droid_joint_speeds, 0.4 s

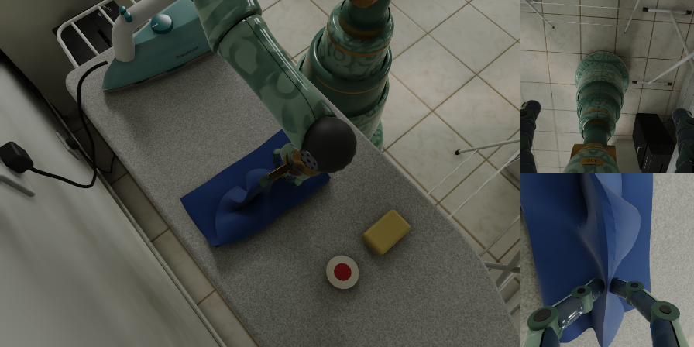R joints 45 98 -55 98 -90 93 3, 231 -479 948, -31 -9 -95, -95 5 31, 1, tips 0 -7 96, 0 5 96. L joints 108 13 -72 91 -75 110 -7, 357 -25 1144, 0 0 -100, 0 -100 0, 83, tips 0 50 96, 0 -49 97. Torso joints 386. Camera 383 -651 1533, -27 23 -94, 63 77 1

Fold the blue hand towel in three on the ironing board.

[-0.12, -0.02, -0.11, -0.07, -0.03, -0.03, -0.06, 1.00, 0.000, 0.000, 0.000, 0.000, 0.000, 0.000, 0.00, 0.00, 0.00, 0.00, 0.00, 0.00, 0.00, 0.00, 0.000, 0.000, 0.000, 0.000, 0.000, 0.000, 0.000]
